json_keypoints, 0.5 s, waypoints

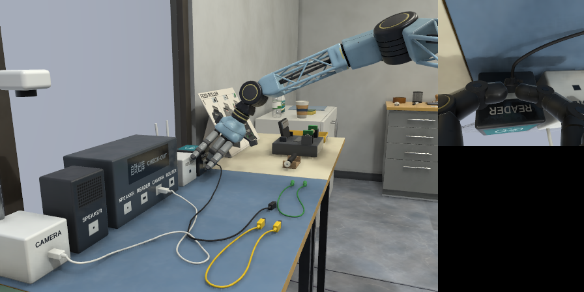R 770 -615 49, 54 0 -84, 21 97 13, 9, tips 0 -17 157, 30 126 156, 0 15 160, -30 126 156. Camera 603 678 382, 11 -97 -21, -99 -11 -1
{"arm": {"points": [705.8, -615.1, 150.1, 766.9, -629.0, 46.8, 773.0, -600.9, 50.7], "thumb": [0.0, -16.9, 157.4], "index": [30.3, 126.1, 155.7], "middle": [0.0, 15.5, 160.4], "ring": [-30.3, 126.0, 155.8]}}

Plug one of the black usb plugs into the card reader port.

{"arm": {"points": [709.0, -615.6, 149.5, 771.4, -625.1, 47.0, 775.6, -605.7, 49.6], "thumb": [0.0, -8.9, 153.2], "index": [30.3, 126.4, 155.6], "middle": [0.0, 2.8, 153.6], "ring": [-30.3, 126.4, 155.7]}}
